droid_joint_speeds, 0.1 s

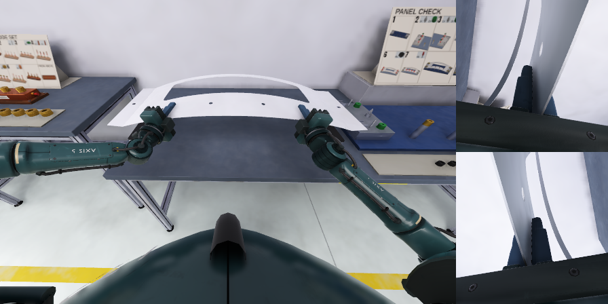R joints 21 44 -30 113 -30 -35 -6, 597 -259 212, 99 5 10, 9 18 -98, 3. L joints 85 54 -113 109 -42 -53 47, 610 198 214, 96 -24 12, -8 19 98, 3. Torso joints 361. Base. Head 0 46. Camera 113 0 494, 70 0 -72, 0 -100 0

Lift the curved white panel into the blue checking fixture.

[-0.01, 0.00, 0.00, 0.00, -0.01, 0.00, 0.01, 1.00, 0.00, 0.00, 0.00, 0.00, 0.00, -0.01, 0.00, 1.00, 0.001, 0.000, 0.000, 0.00, 0.00, 0.00]
